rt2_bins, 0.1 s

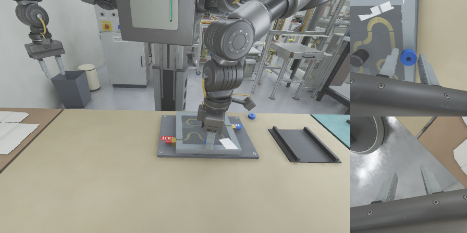R 405 -340 994, 0 0 -100, 94 -33 0, 45. L 524 326 910, 0 0 -100, 100 4 0, 38. Base. Camera 924 325 1265, -79 -22 -57, -28 96 2

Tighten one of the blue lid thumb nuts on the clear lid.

0 128 128 128 128 128 128 151 128 128 128 128 128 173 167 128 128 128
